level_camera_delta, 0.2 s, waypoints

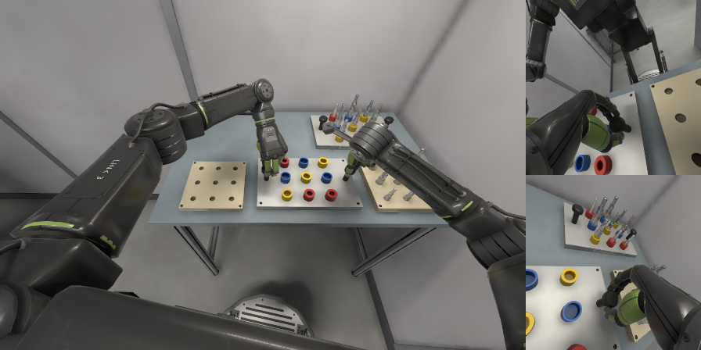R 283 469 407, -1 100 1, 65 0 76, 26, tips 14 26 124, 23 67 125, 6 66 125, -10 42 56, -22 42 51. L 13 467 410, 1 100 -2, -35 2 94, 26, tips 15 -25 124, 24 -67 125, 6 -66 125, -10 -43 56, -22 -42 51. Base. Camera 551, 0 77 63, 100 0 0

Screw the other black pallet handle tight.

R501499500499507499486t505520495i499490497m500493497r501500500l501499500 L500499500501505501485t501481495i499509497m501508497r500500500l500500500 B500500500
